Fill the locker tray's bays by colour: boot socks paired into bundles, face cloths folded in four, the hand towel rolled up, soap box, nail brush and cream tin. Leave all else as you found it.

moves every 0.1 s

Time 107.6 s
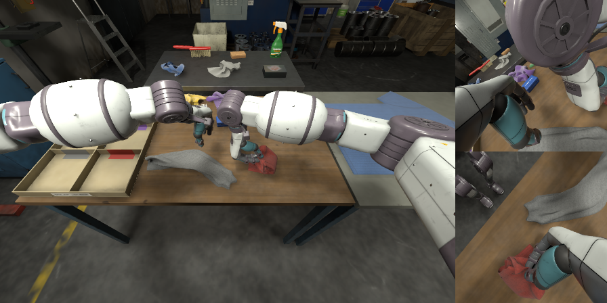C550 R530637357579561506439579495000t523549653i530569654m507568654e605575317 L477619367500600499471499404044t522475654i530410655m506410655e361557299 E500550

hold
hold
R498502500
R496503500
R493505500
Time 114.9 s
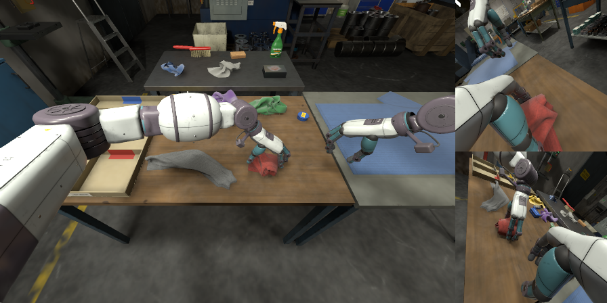C550 R598617344500600500428500570047t521524653i530592654m506592655e670544229 L539645355500600499401500511115t521511653i529378656m505372655e409572325 E500550

hold
L500500501
hold
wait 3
Lt500496501i500496499m500501500
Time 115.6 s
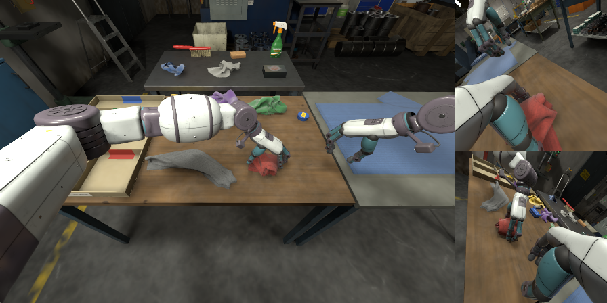C550 R598617344500600500428500570047t521524653i530592654m506592655e670544229 L539646355500600500401500511115t521511653i529378656m505372655e409573325 E500550

Lt500494501i500499499m500504500
Lt500493501i500501499m500506500
L499500500i500506499m500508500
Lt500497500i500507500m500509500
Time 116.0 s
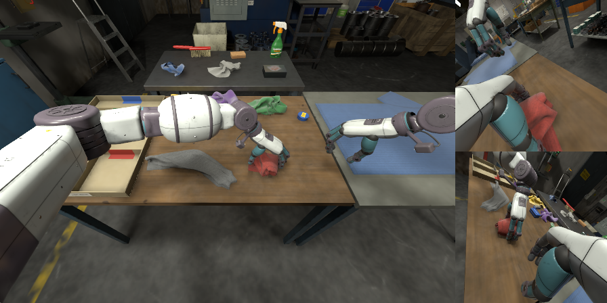C550 R598617344500600500428500570047t521524653i530592654m506592655e670544229 L539646356500600500401500511104t521504654i529380655m505379655e409573325 E500550

Lt500497500i500503500m500504500
L500500499t500496500i500504500m500505500
Lt500493500i501507500m500505500
L500501500t500491500i501509500m500506500
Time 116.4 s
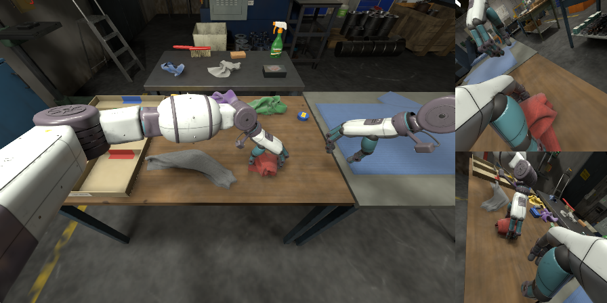C550 R598617344500600500428500570047t521524653i530592654m506592655e670544229 L539646355500600500401500511092t521499654i530387655m505386655e409573325 E500550

L499501500t500491500i500510500m500507500
Lt500491500i500510500m500509500
L499500500t500491500i500510500m500511500
Lt500492500i500504500m500511500
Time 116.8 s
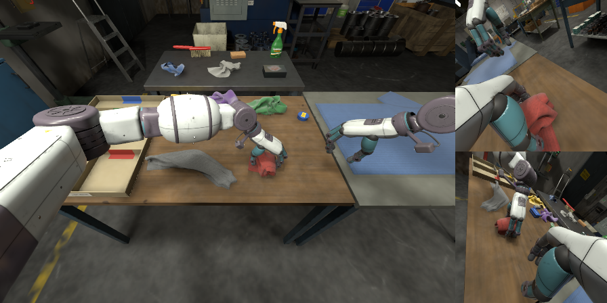C550 R598617344500600500428500570047t521524653i530592654m506592655e670544229 L539646355500600500401500511069t521487654i530400655m506396655e408573325 E500550

L499500500t500492500i500504500m500511500
Lt500492500i500506500m500511500
L499500500t500491500i500509500m500511500
L499500501t500490499i500511499
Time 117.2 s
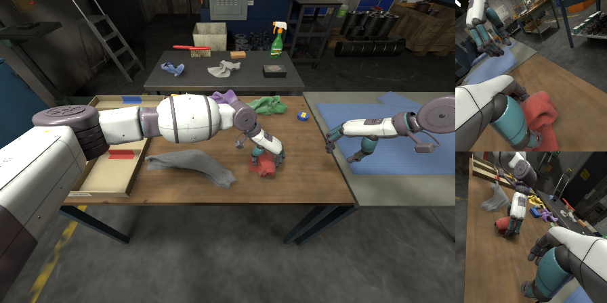C550 R598617344500600500428500570047t521524653i530592654m506592655e670544229 L538646355500600500401500511049t521478654i530407655m506410655e408573325 E500550

Lt500489499i500507499m500506499
Lt500496500i500506500m500505500
Lt500497500i500504500
Lt500496500i500505500m500502500
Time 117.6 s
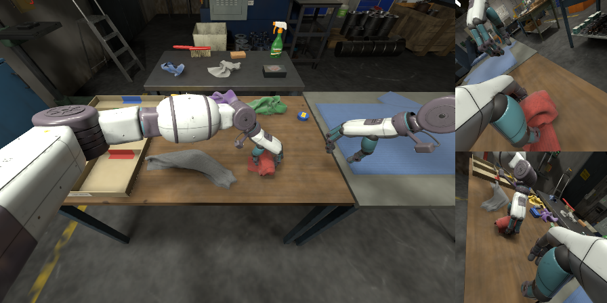C550 R598617344500600500428500570047t521524653i530592654m506592655e670544229 L538646356500600500401500511035t521471654i530415655m506417655e408573325 E500550

Lt501494499i500504499m500503499
Lt502484497i500510498m500506498
Lt502478494i500514496m500509497
Lt501485496i500510497m500506498
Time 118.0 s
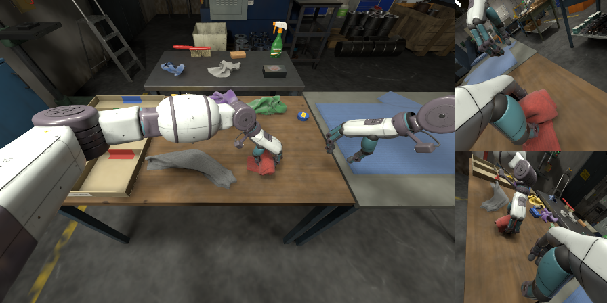C550 R598617344500600500428500570047t521524653i530592654m506592655e670544229 L538646356500600500401500511016t522459652i530423653m506422653e408573325 E500550

Lt500494498i500505499m500504499
Lt500499500i500501500m500502500
Lt500500501i500500501m500501501
Lt500501501i500500501
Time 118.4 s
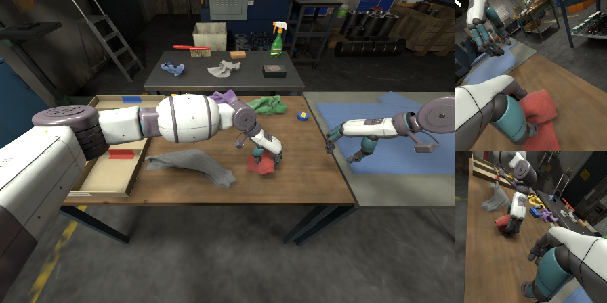C550 R598617344500600500428500570047t521524653i530592654m506592655e670544229 L538646356500600500401500511018t521461652i530422654m505423654e408573325 E500550

Lt500501500
Lm500502500
L500498500t500499500
L499494500t500499500
L499489499i500501500
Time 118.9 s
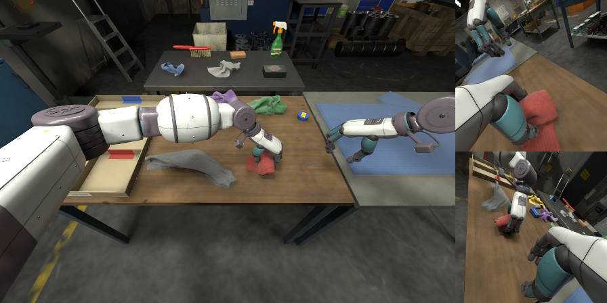C550 R598617344500600500428500570047t521524653i530592654m506592655e670544229 L538645355500600500401500511021t521464653i530422655m505424655e408572325 E500550

L499486499t500499500
L499485499
L498485500
L497484500e496490501
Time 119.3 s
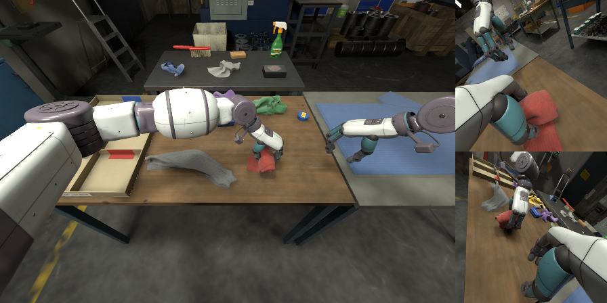C550 R598617344500600500428500570047t521524653i530592654m506592655e670544229 L538639355500600500401500511021t521464653i530422655m505424655e406570325 E500550

L496483501e495489501
L494482500e493488500
L491481500e490490499
L487479500e487489498
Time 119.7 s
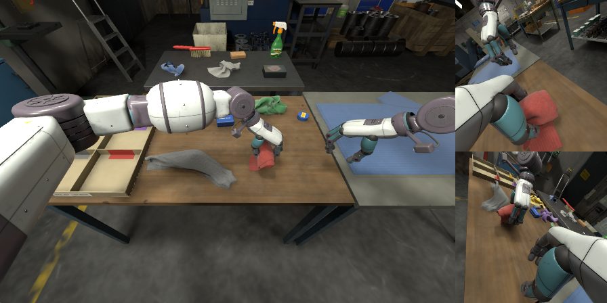C550 R598617344500600500428500570047t521524653i530592654m506592655e670544229 L535632355500600500401500511021t521464653i530422655m505424655e404565325 E500550

L484479499e484489497
L482478499e482488495
L482479498e483489494
L484483498e486491495
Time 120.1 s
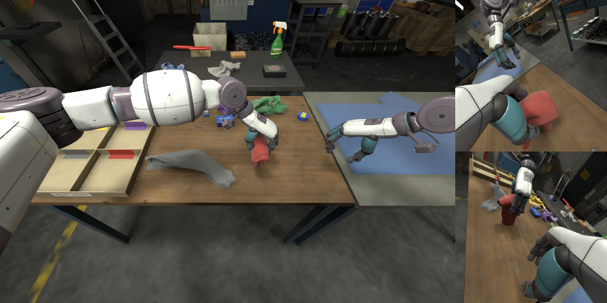C550 R598617344500600500428500570047t521524653i530592654m506592655e671544229 L528624355500600500401500511021t521464653i530422655m505424655e397561323 E500550

L489488498499501500500e490493497
L495494500
L499497501
hold
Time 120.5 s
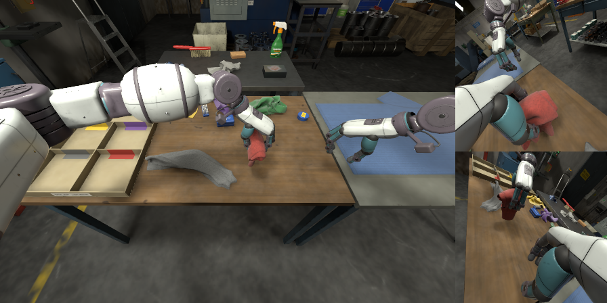C550 R598617344500600500428500570047t521524653i530592654m506592655e670544229 L525620355500600500401500511021t521464653i530422655m505424655e394559323 E500550

hold
hold
hold
hold
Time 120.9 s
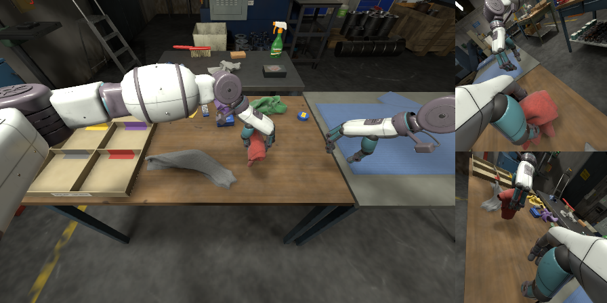C550 R598617344500600500428500570047t521524653i530592654m506592655e671544229 L525620354500600499401500511021t521464653i530422655m505424655e394559323 E500550

hold
hold
hold
hold
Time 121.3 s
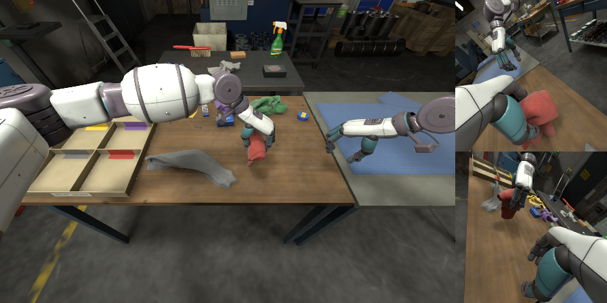C550 R598617344500600500428500570047t521524653i530592654m506592655e670544229 L525620354500600499401500511021t521464653i530422655m505424655e394559323 E500550

hold
hold
hold
hold
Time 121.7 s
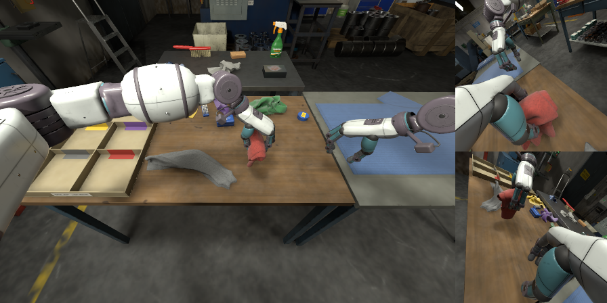C550 R598617344500600500428500570047t521524653i530592654m506592655e670544229 L525620354500600499401500511021t521464653i530422655m505424655e394559323 E500550

hold
hold
hold
hold
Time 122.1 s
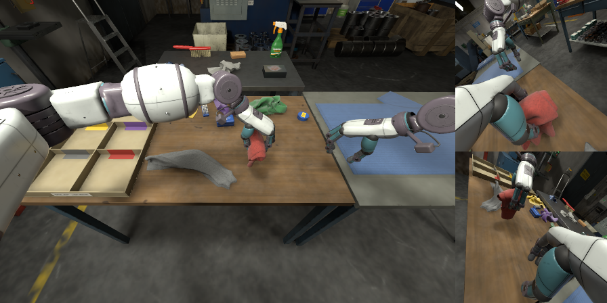C550 R598617344500600500428500570047t521524653i530592654m506592655e670544229 L525620354500600499401500511021t521464653i530422655m505424655e394559323 E500550

hold
hold
hold
hold
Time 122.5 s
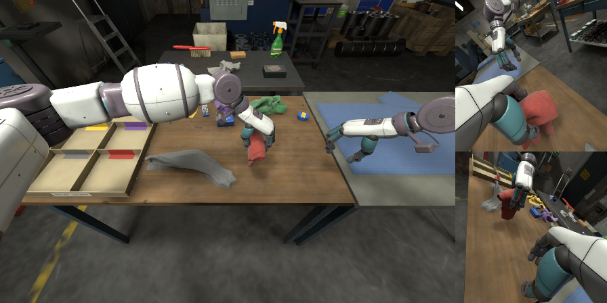C550 R598617344500600500428500570047t521524653i530592654m506592655e670544229 L525620354500600499401500511021t521464653i530422655m505424655e394559323 E500550

hold
hold
hold
hold
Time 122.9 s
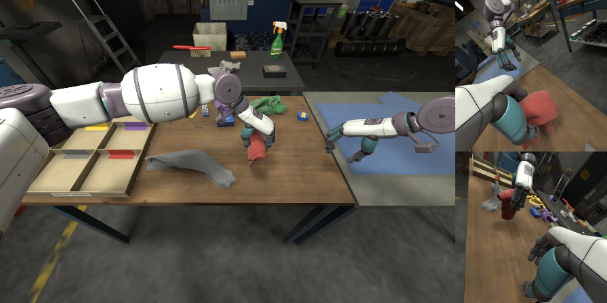C550 R598617344500600500428500570047t521524653i530592654m506592655e670544229 L525620354500600499401500511021t521464653i530422655m505424655e394559323 E500550

hold
hold
hold
R495500499 L490499500
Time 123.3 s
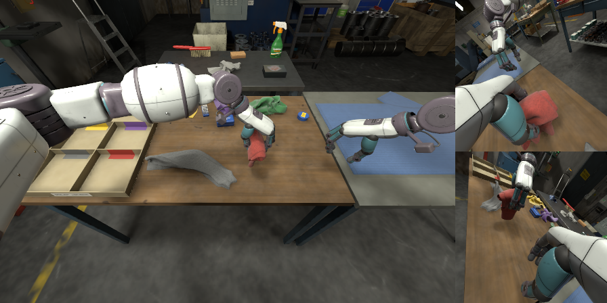C550 R598617344500600500428500570047t521524653i530592654m506592655e670544229 L525620354500600499401500511021t521464653i530422655m505424655e394559323 E500550

R490500499 L479498499501499500500i499500500
R483499500 L465496499t500499500i500499500m500499500
R478498500 L456494498500498500500t500501500i500498500m500496500e464495480
R475499500 L451492498i500497500m500495500e461493477
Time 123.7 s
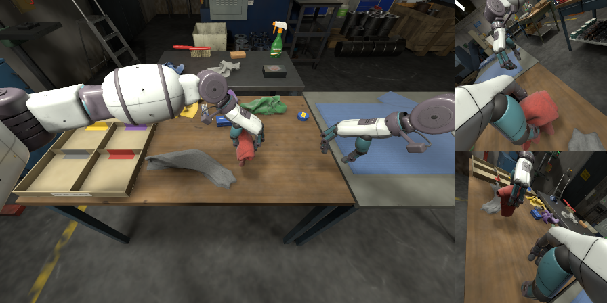C550 R592617344500600500428500570047t521524653i530592654m506592655e670546232 L513619354500600500400500510023t521465653i530420655m505422655e384558317 E500550

R474499500 L451491497499498500500t501499500i500499500m501497500e461492475
R473500500 L452493496t501500500i500499500m501498500e463494473
R473500499 L452493497500499500500e465494472
R473500499 L451495498500499501500e467495471
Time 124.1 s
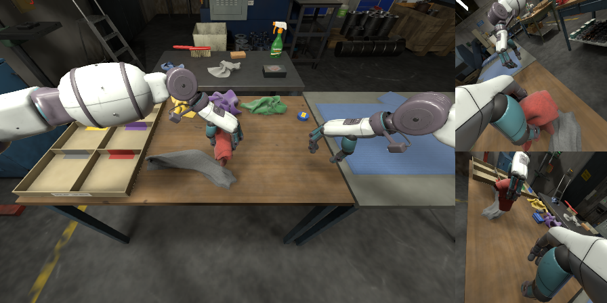C550 R582616344500600500428500570047t521524653i530592654m506592655e669549237 L494616353501600500400501508027t521466653i530418655m506418655e368556306 E500550

R473500500 L450496499499498501500t500499500i500501499m500501500e468495471
R473499500 L451496499e470495470
R474500500 L451496499499498500500e471495470
R473499499 L452496499i500501500e473494469
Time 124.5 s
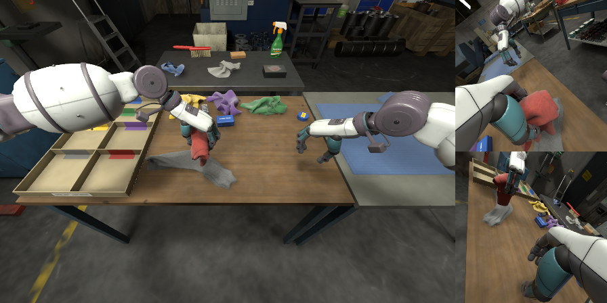C550 R571616344500600500428500570047t521524653i530592654m506592655e667554243 L474614353501600500400501505027t522466654i530419654m506419655e355554294 E500550

R471501498 L452499498500498501500e475496470
R470499500e493509520 L454497498e477494470
R470501500 L454500496499498501500t500498500e479495470
R471499501 L455498496i500501500e480494469
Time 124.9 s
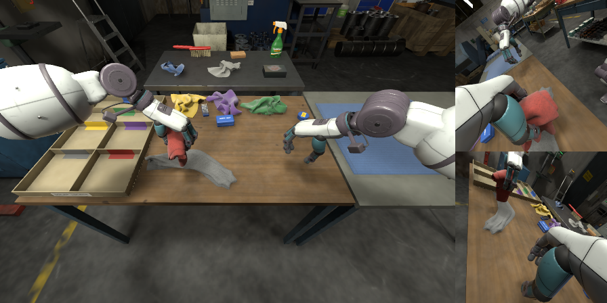C550 R559616344500600500428500570047t521524653i530592654m506592655e664558251 L455613351500600500400500503026t521465654i530419654m506419655e346551281 E500550

R472501501 L454500495500499500500e481495469
R471501500 L454500496500499500500e483496470
R468500499 L452499497500498501500t500499499m500501500e484495470
R465500497 L450500498i500501500e486494471
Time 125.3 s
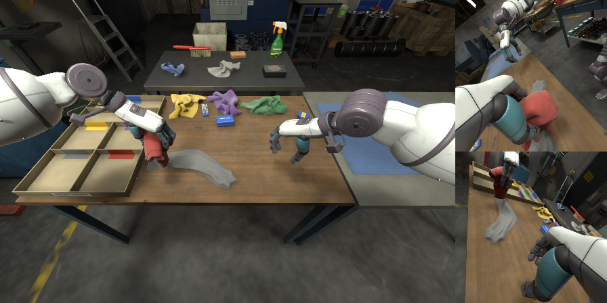C550 R547616344500600500428500570047t521524653i530592654m506592655e660563261 L436613350501600501400501501025t521465653i530419655m506419655e338550268 E500550

R464504496 L448503497i500502500e487495472
R461504498 L445503498e488495472
R458506500 L441505499e489496473
R455505499 L438505499e491495475
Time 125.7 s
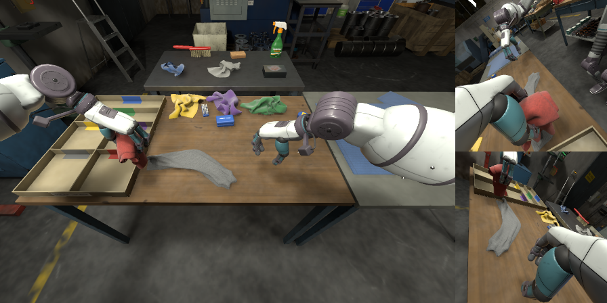C550 R531618343500600500428500570047t521524653i530592654m506592655e652570272 L413614349500600501400500501025t521465653i530420655m506419655e333547257 E500550

R454506498 L438507498e492496477
R455504497 L442507498t500498500e494496480
R458505496 L447509498e496498485
R463503496 L454508500
